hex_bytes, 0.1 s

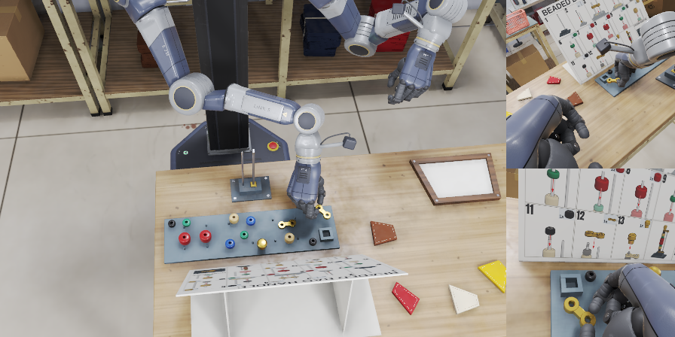R 164 1066 583, 31 94 -14, -41 0 -91, 5, tips 18 31 107, 18 60 109, 6 44 69, -10 41 61, -21 40 55. L 339 898 818, -34 94 5, 17 0 99, 17, tips 17 -24 107, 17 -69 107, 6 -43 74, -10 -41 66, -21 -40 59. Base. Camera 1101, 0 83 55, 100 0 0

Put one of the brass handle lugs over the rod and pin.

7C57FF71083281573BFFF80080D7F480A7F37F38007F67F08018087F07FC80D7EA800800800800800800D14800800800800800800800800800800800800800800800800800800
